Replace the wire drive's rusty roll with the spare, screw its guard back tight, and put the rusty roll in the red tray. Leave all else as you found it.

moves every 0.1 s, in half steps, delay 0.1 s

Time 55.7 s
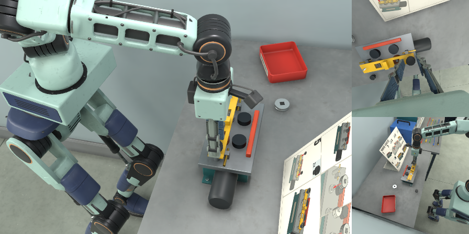C548 R504682392500600500461500408041e419593403

R500500500500608500500
R500500500500606500500
R498500501500606500500
R500500500500606500500
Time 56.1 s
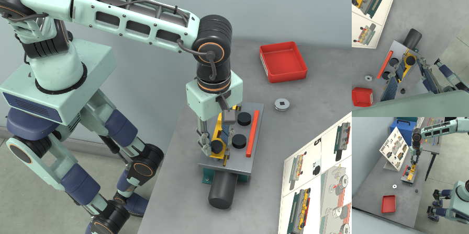C548 R504682392500600500406500465041e421588410

R500500500500608500500
R500500500500606500500e511484526
R497500499500606500500
R499500498500606500500
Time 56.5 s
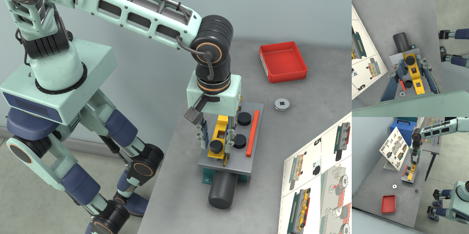C548 R504682392500600500411500545041e424585416

R500500500500606500500
R501500502500604500500
R500500500500606500500e511492521
R500500500500606500500
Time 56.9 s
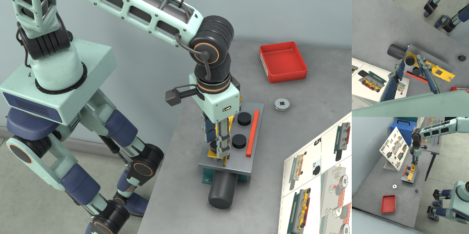C548 R504683392500600500473500596041e427582422

R499500498500606500500
R500500500500608500500
R500500500500606500500
R500500500500606500500
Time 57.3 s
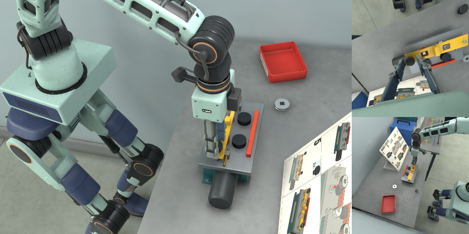C548 R504683392500600500551500586041e430580427

R500500500500608500500e511496515
R500500500500606500500
R499502498500606500500
R501500502500604500500
